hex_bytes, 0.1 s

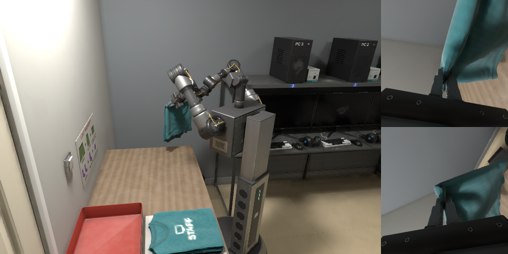R 3 599 1989, -59 56 58, 39 83 -40, 8. L -142 599 1848, -59 55 59, 39 83 -39, 8. Base. Camera 1025, 1 39 92, 100 -2 0

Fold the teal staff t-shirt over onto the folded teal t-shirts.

800800800800800800F39800800800800800800F287A6802776
